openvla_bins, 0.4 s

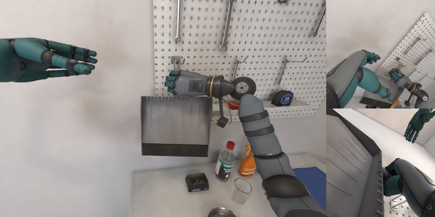R 37 -78 484, -38 -22 90, -92 2 -38, 0, tips 15 48 119, 18 55 124, 4 53 122, -12 59 120, -27 62 109. L -156 -97 271, 90 7 42, 33 52 -79, 96, tips 15 12 123, 21 -106 124, 4 -106 125, -13 -107 122, -28 -104 102. Head -8 26. Camera 682, 0 -90 -44

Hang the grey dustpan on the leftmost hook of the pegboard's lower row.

128 128 129 128 128 128 0 128 130 127 128 126 128 128 126 128 128 127 128 128 127 128 128 128 129 128 128 128 255 128 128 128 128 128 128 128 128 128 128 128 128 128 128 128 128 128
